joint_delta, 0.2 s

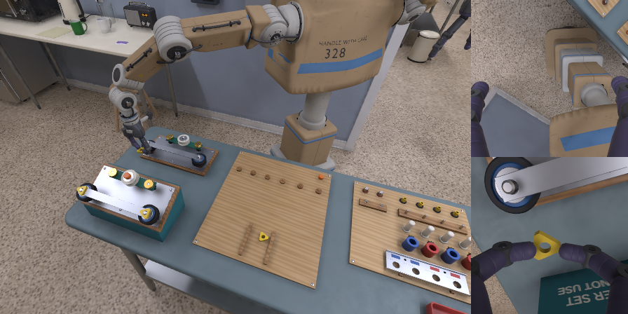R joints -19 95 -101 57 36 33 81, -40 -756 966, 0 0 -100, 87 50 0, 21, tips 0 -21 130, 0 17 131. L joints 150 27 -105 114 -82 54 -96, 282 200 1341, 0 0 -100, 0 -100 0, 126, tips 0 75 146, 0 -74 147. Torso joints 668. Base. Camera 753 -684 1653, -65 26 -71, 37 93 0

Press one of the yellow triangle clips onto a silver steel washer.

R508507469516522487578485t500504498i500494498 B500500500
